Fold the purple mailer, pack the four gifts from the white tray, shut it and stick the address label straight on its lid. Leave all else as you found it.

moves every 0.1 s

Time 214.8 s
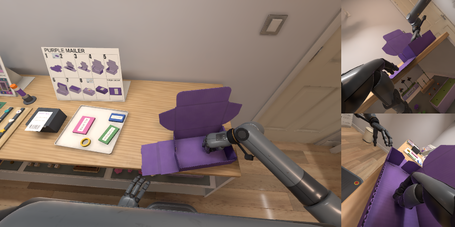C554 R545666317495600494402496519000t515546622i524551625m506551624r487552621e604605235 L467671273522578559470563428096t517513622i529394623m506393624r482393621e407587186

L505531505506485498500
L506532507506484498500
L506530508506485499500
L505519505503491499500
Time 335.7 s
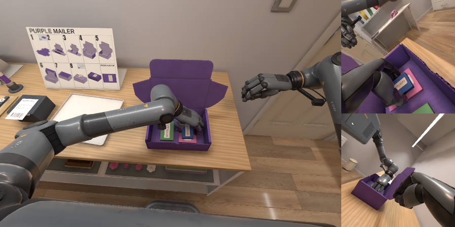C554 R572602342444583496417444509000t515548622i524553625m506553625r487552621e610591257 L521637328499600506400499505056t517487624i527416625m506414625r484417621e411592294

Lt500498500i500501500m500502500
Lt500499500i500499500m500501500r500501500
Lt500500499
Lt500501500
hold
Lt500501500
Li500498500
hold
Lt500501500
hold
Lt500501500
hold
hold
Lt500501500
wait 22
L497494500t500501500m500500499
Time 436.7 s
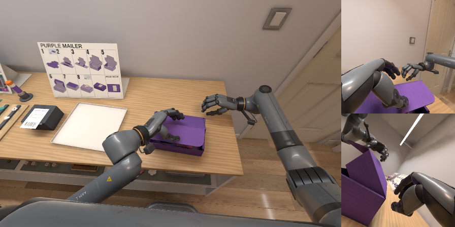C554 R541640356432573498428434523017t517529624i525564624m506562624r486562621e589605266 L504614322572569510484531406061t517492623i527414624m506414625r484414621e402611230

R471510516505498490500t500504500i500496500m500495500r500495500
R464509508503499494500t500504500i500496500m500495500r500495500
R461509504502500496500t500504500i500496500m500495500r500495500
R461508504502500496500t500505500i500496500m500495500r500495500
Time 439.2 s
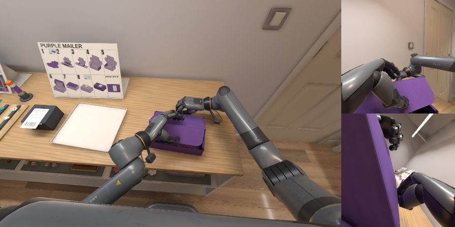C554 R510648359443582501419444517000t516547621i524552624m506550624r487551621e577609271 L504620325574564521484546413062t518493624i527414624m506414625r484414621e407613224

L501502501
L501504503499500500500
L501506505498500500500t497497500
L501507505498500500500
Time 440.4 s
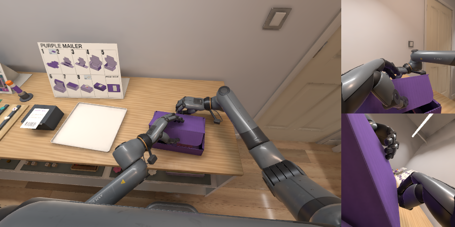C554 R510648359443582501419444517000t516547621i524552624m506550624r487551621e577609271 L504627327574564521484547413061t517492623i527414624m506414625r484414621e409614224

Lt498497501
hold
L500504501503500500500r500501500
L500507500505500499500
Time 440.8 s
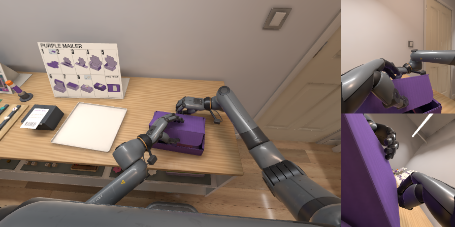C554 R510648359443582501419444517000t516547621i524552624m506550624r487551621e577609271 L504628326574564522484549414061t517492624i527414624m506414625r484414621e409614224

L500508499506500499500
L500509498506500499500
L500508499504500499500
L500507499503500499500
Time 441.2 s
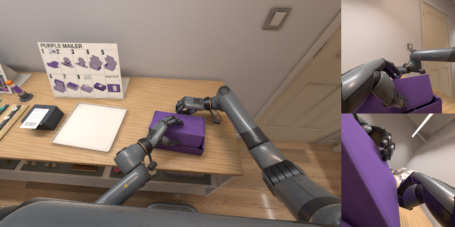C554 R510648359443582501419444517000t516547621i524552624m506550624r487551621e577609271 L504630325575561526485555418061t516492624i527414624m506414625r484414621e412615220

L500507499
L500506500502499500500
L500504500t499497499r500502500
hold
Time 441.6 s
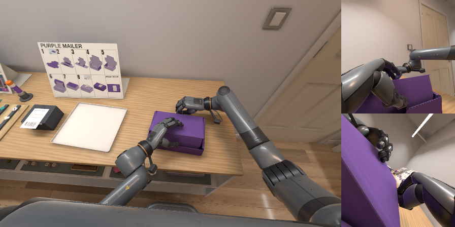C554 R510648359443582501419444517000t516547621i524552624m506550624r487551621e577609271 L504632325575560529485557419062t516493624i527414624m506414625r484413621e414615218

hold
Lt500496500
Lr500503500
L500501500497500500500
L500501499495501501500
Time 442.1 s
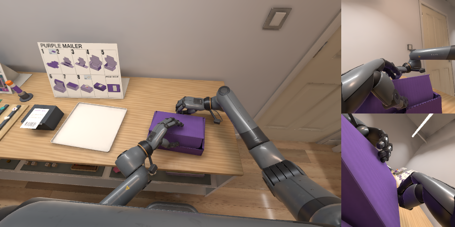C554 R510648359443582501419444517000t516547621i524552624m506550624r487551621e577609271 L504632325575560528485556419062t517493623i527414624m506414625r484413621e413615218

L500501498494501501500r500504500
L500502498494500501500t500495500
L500502498493500501500r501506500
L500502498492500501500
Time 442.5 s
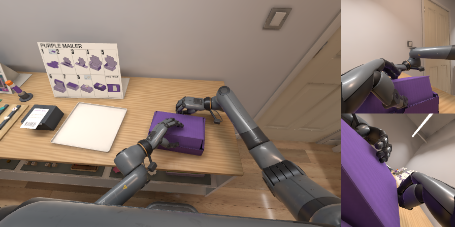C554 R510648359443582501419444517000t516547621i524552624m506550624r487551621e577609270 L504632324574563524484551415060t517491623i527414624m506414625r484411621e410614220

L500503497491499502500t500497501r501507500
L500503497491499502500t500501501r501508500
L500502498492500502500t500503500
L500502498492500502500e490497512
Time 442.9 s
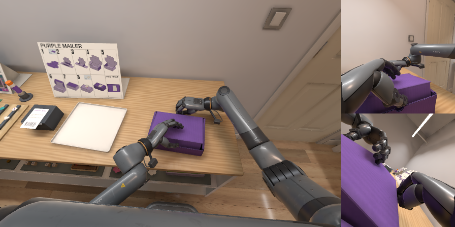C554 R510648359443582501419444516000t516547621i524552624m506550624r487551621e577609270 L504634323572568516483539410059t516490624i527414624m506414625r484415621e408613223

L501502499491499503500
L501503499490499503500t500501500
L501503499490500504500
L501502499490500504500
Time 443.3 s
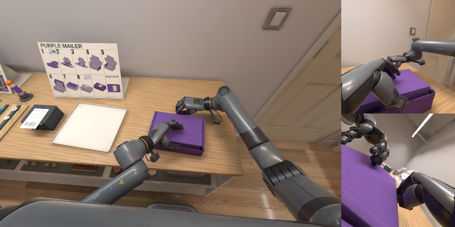C554 R510648359443582501419444517000t516547621i524552624m506550624r487551621e577609270 L504635323568573507482526405061t516492624i527414624m506414625r484415621e405613229

L501503500490499504500
L501503501490499504500
L501503501490500504500r500503500
L501503501491500504500r500502501
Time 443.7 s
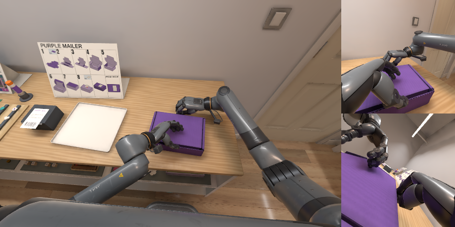C554 R510648359443582501419444517000t516547621i524552624m506550624r487551621e577609270 L504637324564577497482512402061t516492624i527414624m506414625r484417621e403613236

L500502501494500502500r500501501
Lr500500501
hold
Lr500499500
R500499501 L500503500
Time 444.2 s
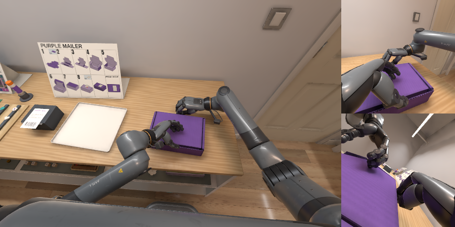C554 R510648359443582501419444516000t516547621i524552624m506550624r487551621e577609271 L505637324562578494481507402061t516492624i527414624m506414625r484416621e403612239

R502498503 L499499500r500499500
R504496506 L499494500r500499500
R504494507 L499490501r500499500
R505493506 L497487501
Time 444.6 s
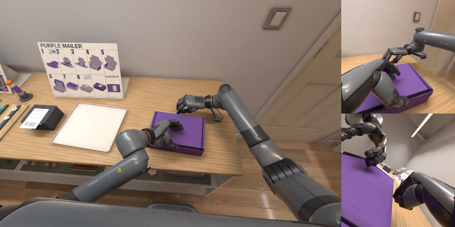C554 R511646360443582501419444516000t516547621i524552624m506550624r487551621e577608272 L504635323562578493481506402061t516492624i527414624m506414625r484415621e402612239

R508489503e508494503 L488485501502499501500
R512484501 L479484501505497502500
R514482499 L475483501507497502500
R514483499 L475483501507497502500
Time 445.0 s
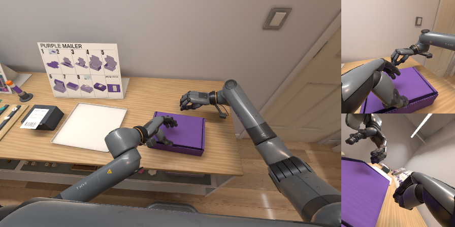C554 R516641361443582501419444517000t516547621i524552624m506550624r487551621e581606272 L496628324561579500484512402061t516492624i527414624m506414625r484415621e397608235

R513483499 L475483501506497502500
R514483499 L473484502507497503500
R521484495 L464488503509496504500
R529486491 L456492503511495504500
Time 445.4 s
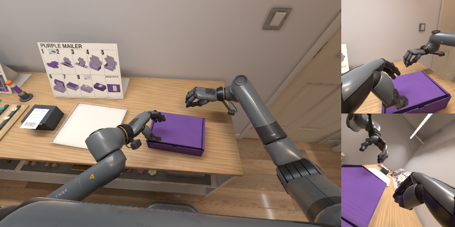C554 R523633360443582501419444517000t516547621i524552624m506550624r487551621e586605270 L483621325557581512488522403061t516492624i527414624m506414625r484415621e391602227

R533487488 L452494503512495504500
R533486488 L451495504513494505500
R533487488 L450496505513494505500
R531488489 L454497504512494504500
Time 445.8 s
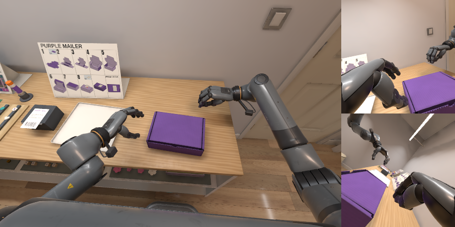C554 R535628356443582502419444516000t516547621i524552624m506550624r487551621e593604264 L465618327551581529493537407061t516492624i527414624m506414625r484415621e389592211

R519493494 L471499502507496503500
R506497498 L489500501
hold
R500501501
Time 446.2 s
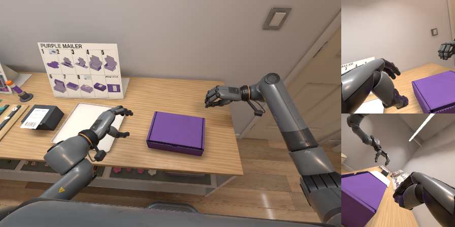C554 R542626353443582501419444516000t516547621i524552624m506550624r487551621e596603262 L455617328547580538496544411061t516492624i527414624m506414625r484415621e390590206

hold
hold
hold
R500499499
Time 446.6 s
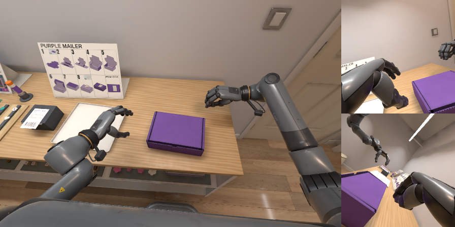C554 R542626354443582501419444517000t516547621i524552624m506550624r487551621e596603262 L455617328547580538496544410061t516492624i527414624m506414625r484415621e390590206

hold
R500500500
hold
hold
L479500499505498501500t500495500i499506500m500506500r500505500
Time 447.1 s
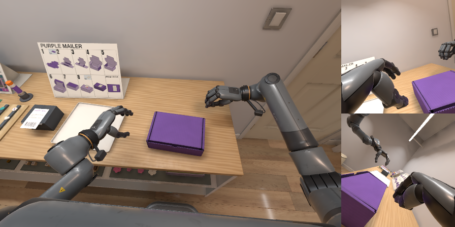C554 R542626353443582501419444517000t516547621i524552624m506550624r487551621e596603262 L454616328547580538496545411061t516492624i527414624m506415625r484415621e390590206

L458501499510496503500t500489500i499511500m500511500r501511500
L449501497513495504500t501492500i500505500m500502500r501506500
L449501497513494504500t501500500i500501500m500501500r500501500
L450501498512494504500t500498500i500503500m500504500r500503500
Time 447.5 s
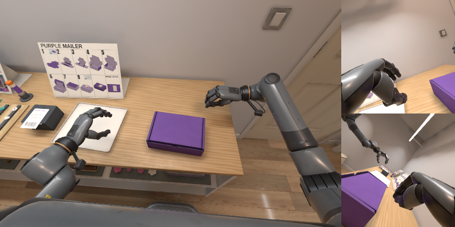C554 R542626353443582501419444516000t516547621i524552624m506550624r487551621e596603262 L432616327539574556500560420047t517485624i526421624m506420625r485422621e397588195

L451501498512494505500t500493499i500505500m500504499
L451502498512494505500t501480496i499511498m500506498
L451502498512494504500t500499500i500501500m500502500r500501500
L452503498512495503500e514514500
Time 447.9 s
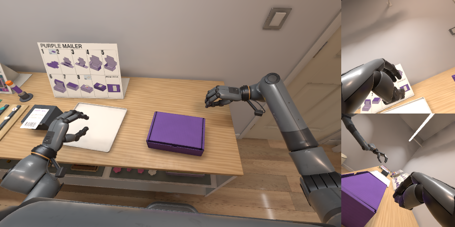C554 R542626353443582501419444516000t516547621i524552624m506550624r487551621e596603262 L411616325529564571501574432031t517475623i526428624m506426624r485425621e404590190

L453504499511495503500m500499501
L454505499510495504500
L454505499510496504500
L454505499510496503500
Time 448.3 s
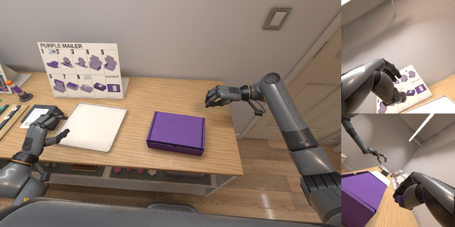C554 R542625353443582501419444516000t516547621i524552624m506550624r487551621e596603262 L391617324522554581501583445039t517481624i526426624m506425625r485425621e406595192

L454505499509495503500
L454505499509495503500
L455505499510495503500
L455505499510495504500
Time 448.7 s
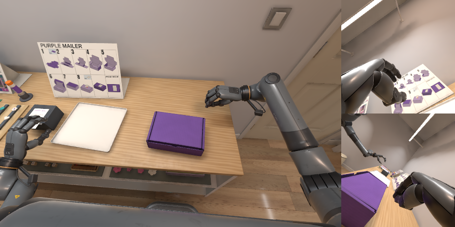C554 R542625353443582501419444517000t516547621i524552624m506550624r487551621e596603262 L371618323514542590501591458039t517481624i526426624m506425625r485425621e405600199

L454505499509496504500
L453505500507497502500
L452504502505497501500
L453504503503498501500
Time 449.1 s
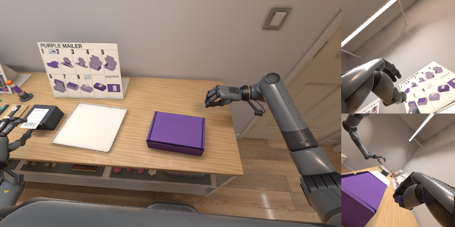C554 R542625353443582501419444517000t516547621i524552624m506550624r487551621e596603262 L351620323509533594499594467039t517481624i526426624m506425625r485425621e399603211

L454504503503498501500
L454505502503498501500
L456504501503498501500
L472502500
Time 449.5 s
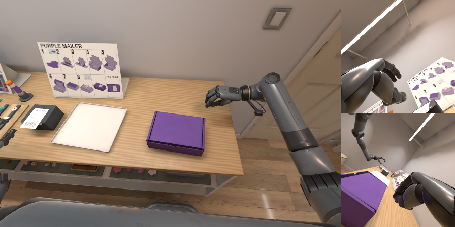C554 R542625353443582501419444517000t516547621i524552624m506550624r487551621e596603262 L332621324506528596498596472039t517481624i526426624m506425625r485425621e391601228

L490501500500499501500
hold
L501499499
hold
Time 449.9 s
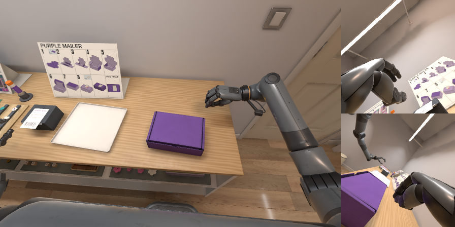C554 R542625353443582501419444516000t516547621i524552624m506550624r487551621e596603262 L331621324506528596498596472039t517481624i526426624m506425625r485425621e390601231

L499503500
R500499500e504502501 L499506500e501506500
R500499500e505506501 L500510500e501511498
Re504511501 L501513500e501515498
